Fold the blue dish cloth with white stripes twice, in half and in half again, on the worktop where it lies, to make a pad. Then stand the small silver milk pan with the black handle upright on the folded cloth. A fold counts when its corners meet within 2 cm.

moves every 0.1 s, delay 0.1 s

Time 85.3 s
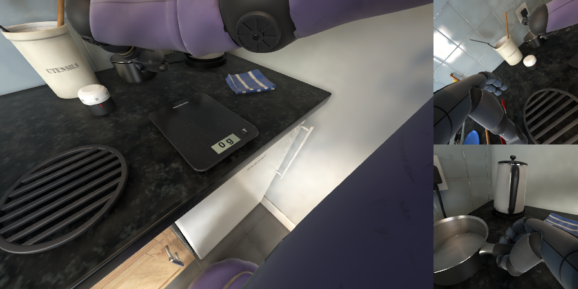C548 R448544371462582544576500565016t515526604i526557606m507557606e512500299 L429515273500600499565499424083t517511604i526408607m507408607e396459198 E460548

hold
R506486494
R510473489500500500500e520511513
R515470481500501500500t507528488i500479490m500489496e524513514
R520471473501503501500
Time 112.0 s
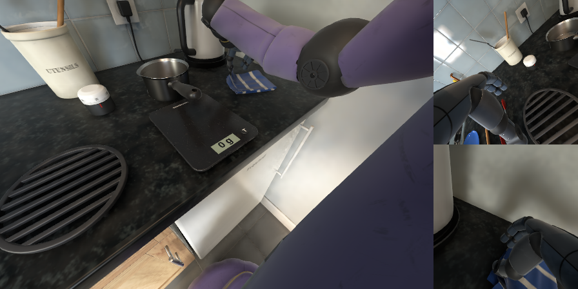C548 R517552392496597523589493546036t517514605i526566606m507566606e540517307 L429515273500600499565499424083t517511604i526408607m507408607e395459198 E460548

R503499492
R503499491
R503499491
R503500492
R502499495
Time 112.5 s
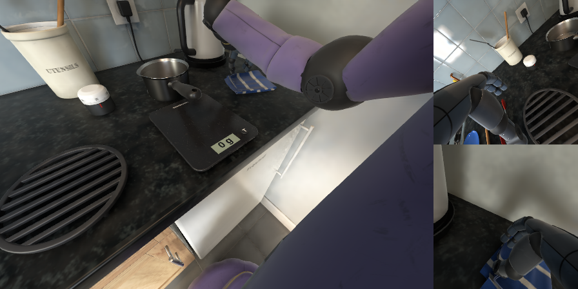C548 R518552388496597523589493546036t517514605i526566606m507566606e542521304 L429515273500600499565499424083t517511604i526408607m507408607e395459198 E460548

hold
hold
R498497504
R495495508
R493495508499500499500
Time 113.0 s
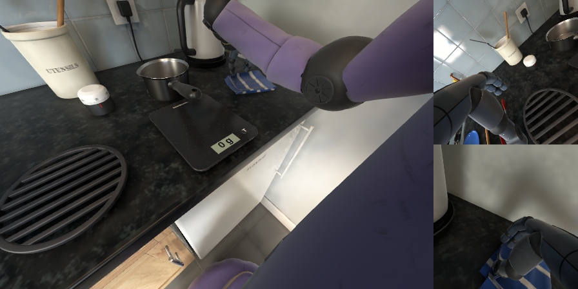C548 R518552389496597523589493546036t517514605i526566606m507566606e542521304 L429515273500600499565499424083t517511604i526408607m507408607e395459198 E460548

R491495505498501498500
R490494501497502498500
R490494498497502497500
R491497496497501497500
R491500496
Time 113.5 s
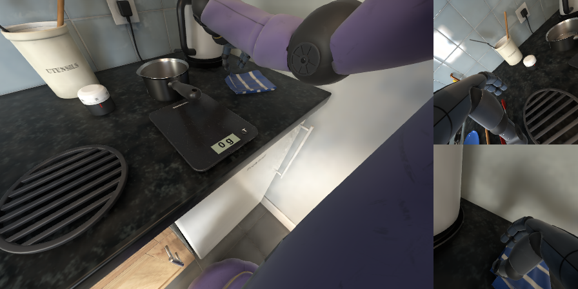C548 R513550391500598519589492544036t517514605i526566606m507566606e535513308 L429515273500600499565499424083t517511604i526408607m507408607e395459198 E460548

R491502496499500499500
R492503496
R496502497
hold
hold
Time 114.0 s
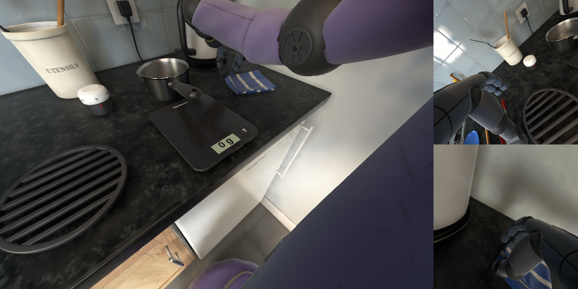C548 R509552390502599517589491544036t517514605i526566606m507566606e532510308 L429515273500600499565499424083t517511604i526408607m507408607e396459198 E460548

hold
R504502500
R507505502
R509504501
R509501500
R509499498
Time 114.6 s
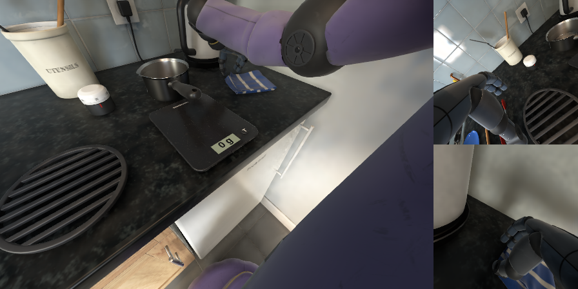C548 R511554390502599517589491544036t517514605i526566606m507566606e533511308 L429515273500600499565499424083t517511604i526408607m507408607e396459198 E460548

R508498497
R507498497
R507498498
hold
hold
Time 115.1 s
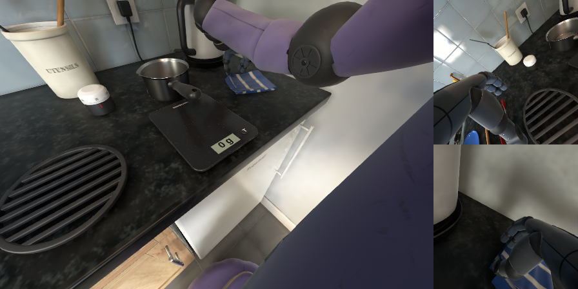C548 R515554390501599517589491544036t517514605i526566606m507566606e536514308 L429515273500600499565499424083t517511604i526408607m507408607e395459198 E460548

hold
R499498498t500505500i500495500m500495500
R498498496
R498498495
R498499496t500509500i500491500m500491500
R497499496t500501500i500498500m500499500
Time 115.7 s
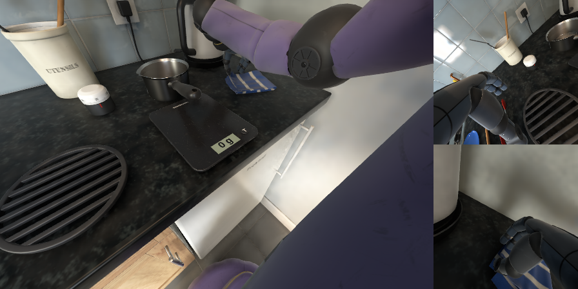C548 R514553389502599517589491544029t517518605i526562606m507562606e536514307 L429515273500600499565499424083t517511604i526408607m507408607e395459198 E460548

R496499496t501508498i500494498m500497499
R496499496t500503500i500495500m500495500
R497498497t500502501i500496501m500496501
R498498498t499500501i500497501m500497501
Rt500502500i500496500m500496500
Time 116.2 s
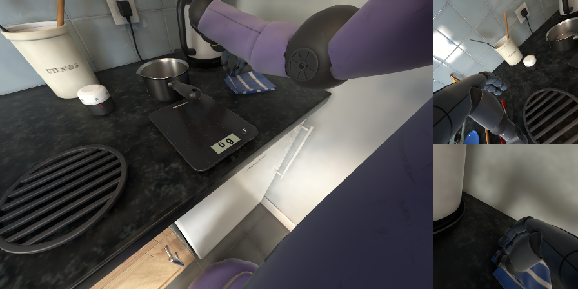C548 R512554388502599517589491544013t517525605i526554606m507554606e534514306 L429515273500600499565499424083t517511604i526408607m507408607e395459198 E460548

Rt500504500i500495500m500495500
Rt500504500i500495500m500495500
Rt500504500i500495500m500495500
Rt500504500i500495500m500495500
Rt500504500i500495500m500495500
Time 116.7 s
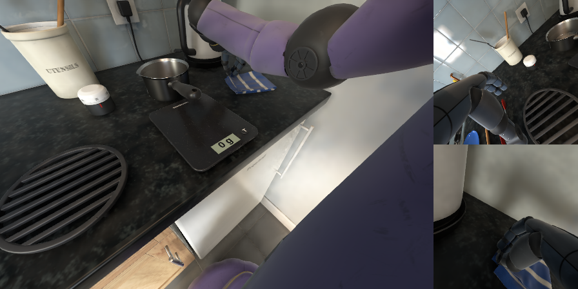C548 R512554388502599517589491544004t517529605i526548607m507548607e534514306 L429515273500600499565499424083t517511604i526408607m507408607e395459198 E460548

Rt500504500i500495500m500495500
Rt500504500i500495500m500495500
Rt500505500
Rt500506500
Rt500508499
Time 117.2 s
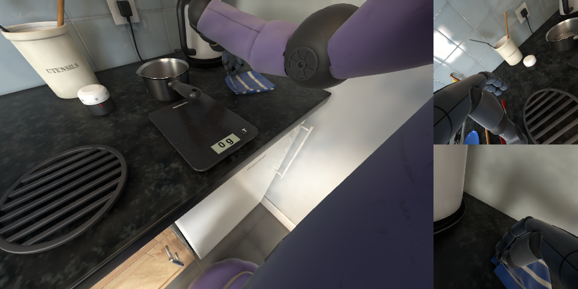C548 R512554388502599517589491544000t517531606i526543608m507543608e534514307 L429515273500600499565499424083t517511604i526408607m507408607e395459198 E460548

Rt500508499
Rt500512496i500491496m500494497
Rt502523490i500484491m500490495
Rt503532482i500478485m500486492
Rt503532482i500478485
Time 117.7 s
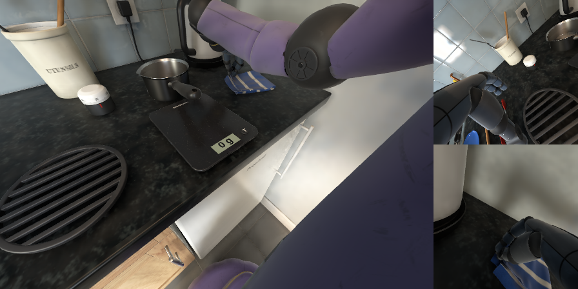C548 R512554388502599517589491544000t518534607i526542608m507542608e534514307 L429515273500600499565499424083t517511604i526408607m507408607e395459198 E460548

R501499498
hold
hold
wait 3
Rt503528484
R501498499
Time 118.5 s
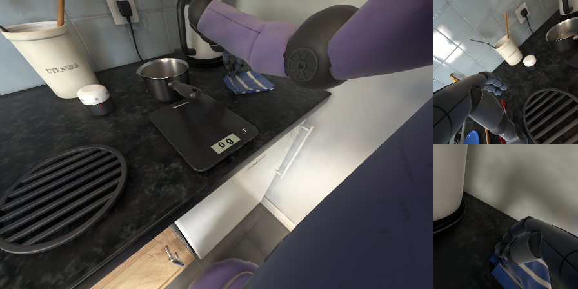C548 R512554388502599517589491544000t518538605i526541607m507541607e534514306 L429515273500600499565499424083t517511604i526408607m507408607e395459198 E460548

hold
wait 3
R502489497501500501500
R504479495502500502500
R507474493503499502500
R509474491504498502500
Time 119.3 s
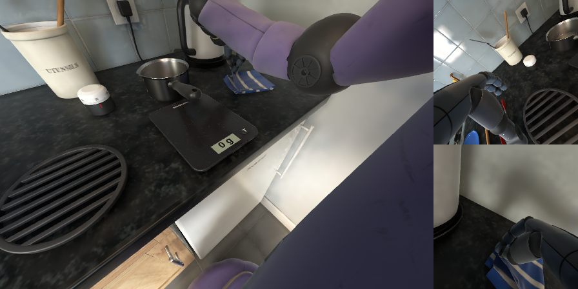C548 R513550387500598518590492544000t518538605i526541607m507541607e536516306 L429515273500600499565499424083t517511604i526408607m507408607e396459198 E460548

R514476488504497502500
R519477486505497502500
R523481485505497503500
R524484485505497503500
R524487486505498503500
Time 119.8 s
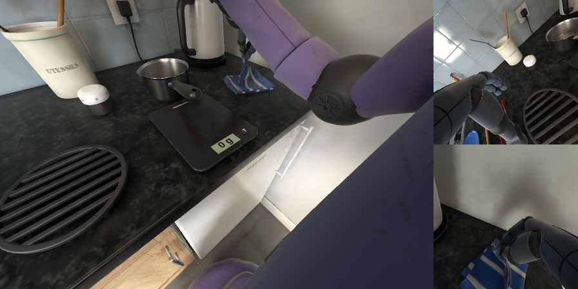C548 R522537381494596527587492548000t518538605i526541607m507541607e545525301 L429515273500600499565499424083t517511604i526408607m507408607e395459198 E460548

R520489487504498502500
R512493492503499501500
R504496496
R501498499500500500500
hold
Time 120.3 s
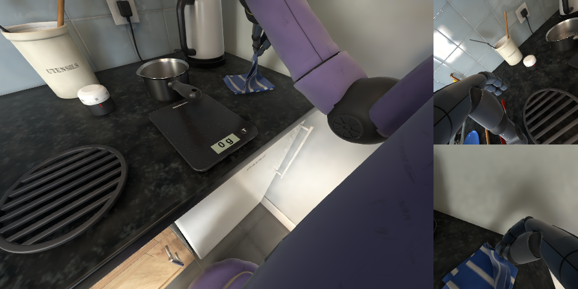C549 R530537376491594532587492549000t518539605i526541607m507541607e554534295 L430519273500600499564499423083t517511604i526408607m507408607e396463198 E460548

hold
hold
R509491495501499501500
R517484492503498502500
R521481490504498503500e510506493
R522481490503498502500e503506490
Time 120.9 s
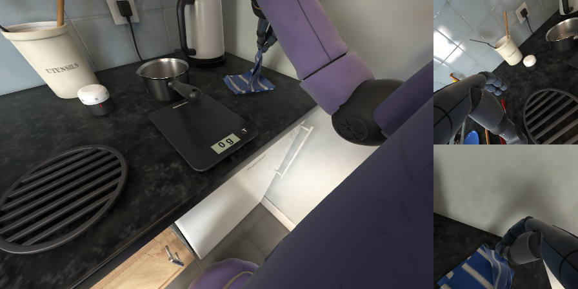C548 R531531376489594533586492551000t518539605i526541607m507541607e556531296 L429515273500600499565499424083t517511604i526408607m507408607e396459198 E460548

R522481490503498502500e499506490
R522482491504498502500e499506491
R522484492503498502500e504504494
R520485493503498502500
R512490495
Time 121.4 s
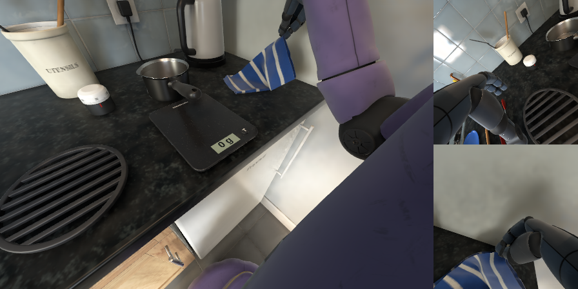C548 R543521371483591539584493554000t518539605i526541607m507541607e558534291 L429515273500600499565499424083t517511604i526408607m507408607e395459198 E460548

R504496498
hold
hold
hold
hold
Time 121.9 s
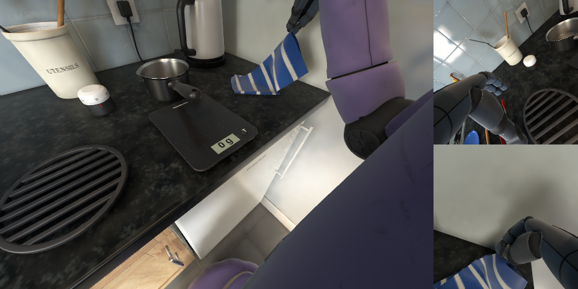C548 R546519371482590540583492555000t518539605i526541607m507541607e559535291 L429515274500600499565499424083t517511604i526408607m507408607e395459198 E460548

hold
hold
hold
hold
hold
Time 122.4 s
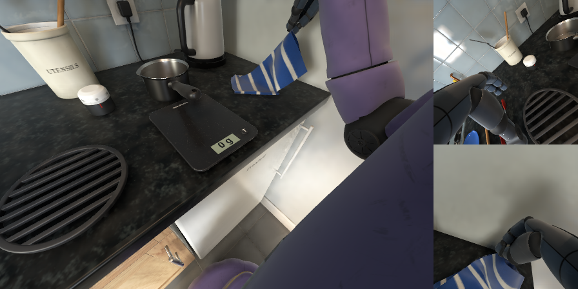C549 R548523369482590540584492554000t518539605i526541607m507541607e560538289 L430519273500600499564499423083t517511604i526408607m507408607e396463198 E460548

hold
hold
hold
hold
hold
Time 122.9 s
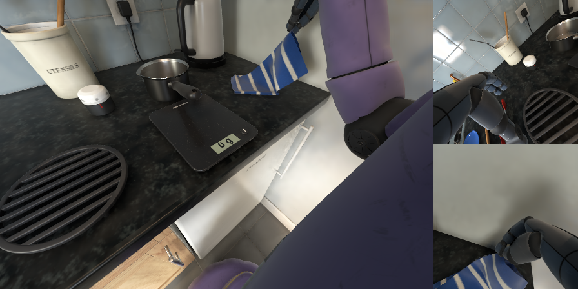C549 R548523369482590540584492554000t518539605i526541607m507541607e560538289 L430519273500600499564499423083t517511604i526408607m507408607e396463198 E460548

hold
hold
hold
hold
hold
R490506498499502500500
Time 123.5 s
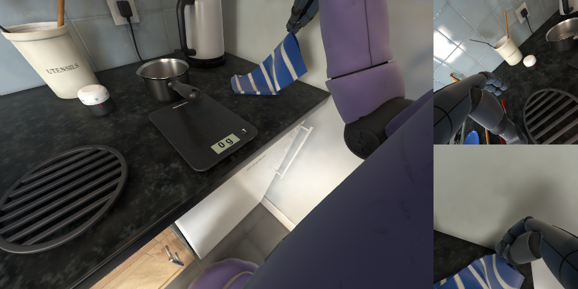C549 R548523369482590540584492554000t518539605i526541607m507541607e560538289 L430519273500600499564499423083t517511604i526408607m507408607e396463198 E460548

R479513497498504499500
R473517498497505498500
R472518501497506498500
R473518505497506498500
R474518508497506498500
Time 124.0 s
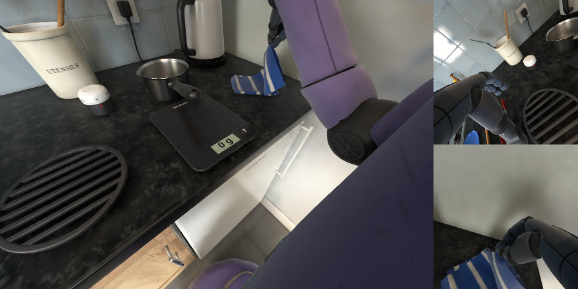C548 R534527371488592537587493548000t518539605i526541607m507541607e552534290 L429515273500600499565499424083t517511604i526408607m507408607e395459198 E460548

R476517512497506498500
R478517516496506498500
R479516519496506498500
R479515520497506498500
R481513518497505499500
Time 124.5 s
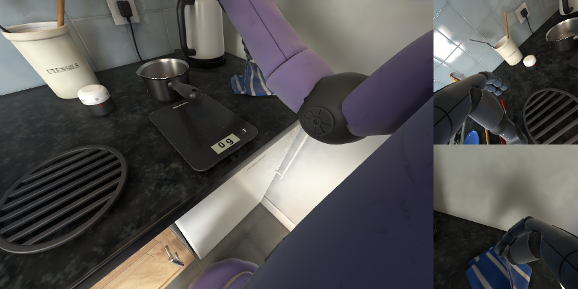C548 R523536378495595532592492539000t518539605i526541607m507541607e540528294 L429515273500600499565499424083t517511604i526408607m507408607e395459198 E460548

R486510514498504499500
R493505508
R498501502499501500500
hold
hold
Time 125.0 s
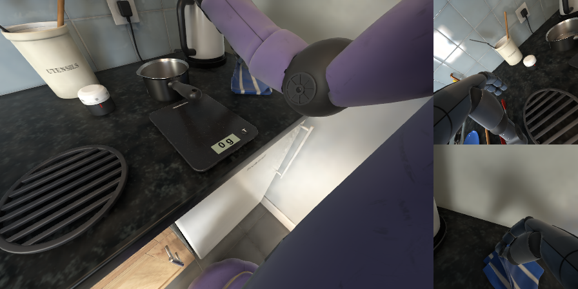C548 R517541384499596529594491533000t518539605i526541607m507541607e534521300 L429515273500600499565499424083t517511604i526408607m507408607e396459198 E460548

hold
R505505503
R509511508499501500500
R511514510499502500500
R511513511499502500500
R510512510499502500500
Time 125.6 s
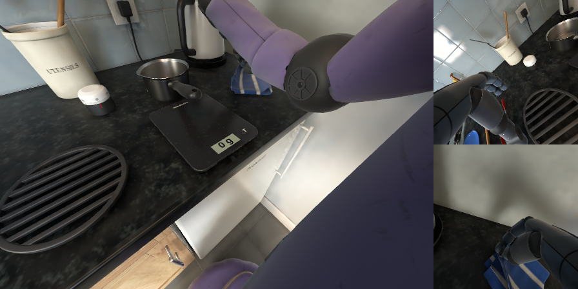C548 R519546387499596527594492532000t518539605i526541607m507541607e535520301 L429515273500600499565499424083t517511604i526408607m507408607e395459198 E460548

R509510508499502499500
R506506504
hold
hold
hold
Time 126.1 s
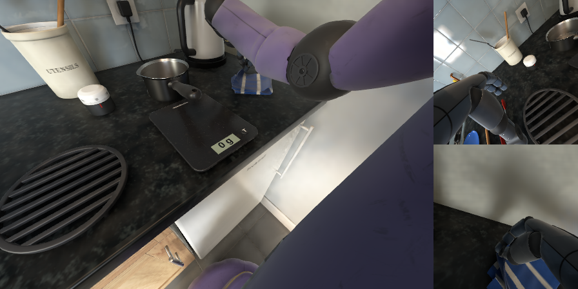C548 R523551391500597526595492530000t518539605i526541607m507541607e536517304 L429515273500600499565499424083t517511604i526408607m507408607e395459198 E460548

R491500496502502494500
R482501493504503488500
R477500492505504486500
R481500493504504487500
R489499495503502492500
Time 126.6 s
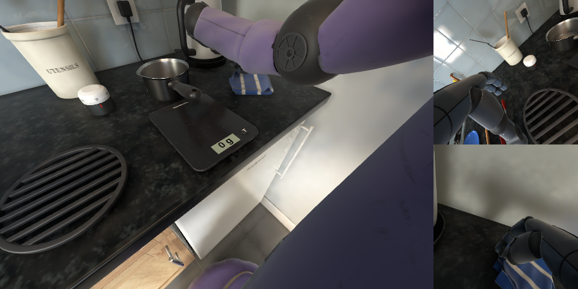C548 R517552389515594530594477525000t518539605i526541607m507541607e530512305 L429515273500600499565499424083t517511604i526408607m507408607e396459198 E460548

R498498497
hold
hold
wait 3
R502498498
hold
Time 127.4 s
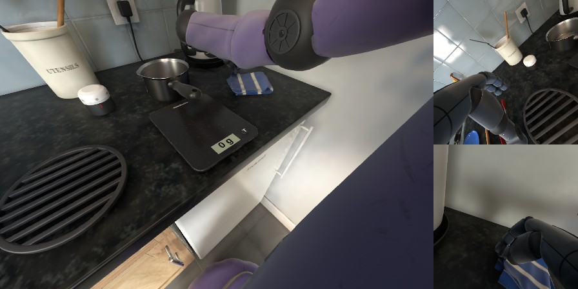C548 R514552389522592532593470523000t518539605i526541607m507541607e526508306 L429515273500600499565499424083t517511604i526408607m507408607e396459198 E460548

hold
hold
R503490494500499501500
R504483490501497503500
R503480487502496504500
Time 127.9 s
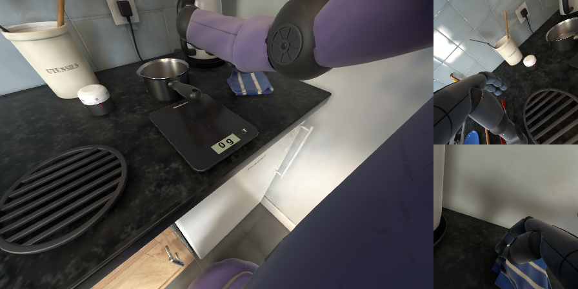C548 R515549387520592532593471524000t518539605i526541607m507541607e527510305 L429515273500600499565499424083t517511604i526408607m507408607e396459198 E460548

R501478487502496504500
R498479489502496503500
R496481491502497503500
R497487494501498502500
R499494497
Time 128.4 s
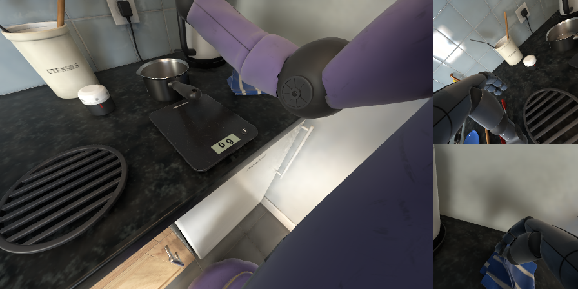C548 R514540383512592536593476529000t518539605i526541607m507541607e531520298 L429515273500600499565499424083t517511604i526408607m507408607e395459198 E460548

hold
hold
hold
hold
hold
R500499500
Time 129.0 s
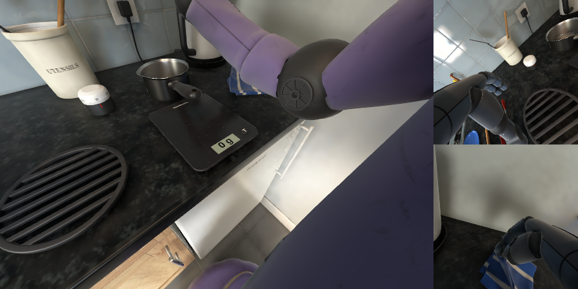C548 R513539382511592537593477530000t518539605i526541607m507541607e531520298 L429515273500600499565499424083t517511604i526408607m507408607e396459198 E460548

hold
R501498500
hold
hold
hold
hold
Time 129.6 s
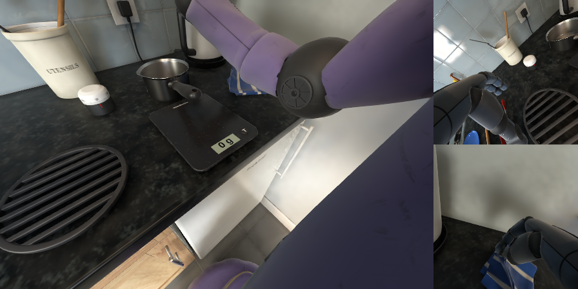C548 R513539382511592537593477530000t518539605i526541607m507541607e531520298 L429515273500600499565499424083t517511604i526408607m507408607e396459198 E460548

hold
hold
hold
hold
hold
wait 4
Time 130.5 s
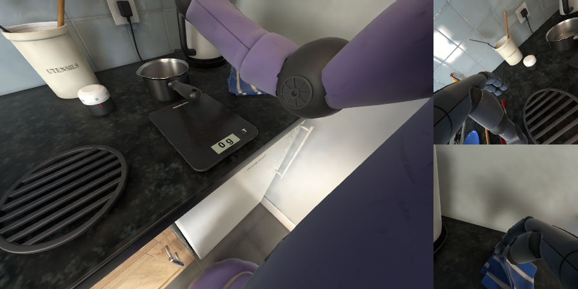C548 R513539382511592537593477530000t518539605i526541607m507541607e531520298 L429515273500600499565499424083t517511604i526408607m507408607e396459198 E460548

hold
hold
hold
R498507502500500499500
R496515506500500496500
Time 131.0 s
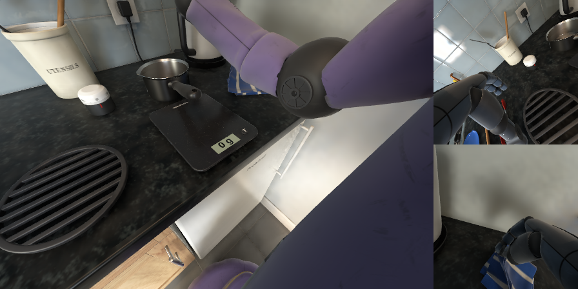C548 R513539382512592537593477530000t518540604i526541607m507541607e531520298 L429515273500600499565499424083t517511604i526408607m507408607e396459198 E460548

R495518508499501495500
R496518508499501495500
R497518506499501495500
R499516504499501496500
R500508501
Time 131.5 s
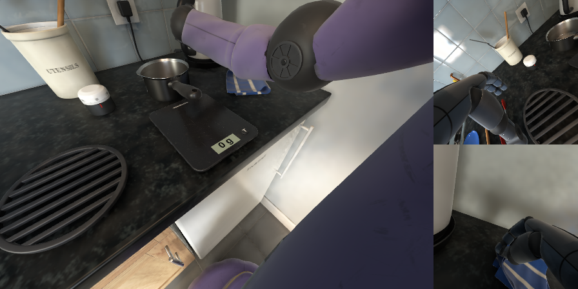C548 R511549386520592535591469529000t518540604i526541607m507541607e527513303 L429515273500600499565499424083t517511604i526408607m507408607e396459198 E460548

R501501499500500499500
hold
hold
hold
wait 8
R504491494502499502500
